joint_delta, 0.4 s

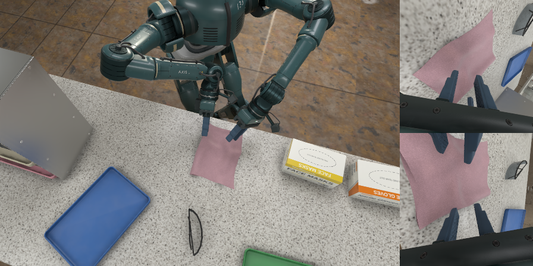R joints 124 44 -126 133 65 -88 -147, 433 -246 67, 53 -39 -75, 61 -44 66, 30. L joints 110 1 -118 75 -40 33 58, 502 -171 65, 8 -65 -75, 10 -74 66, 31. Torso joints 341. Camera 806 -447 891, -40 19 -89, 46 89 -1

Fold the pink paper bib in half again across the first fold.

R474488491507475501535500 L484498490503492483496500
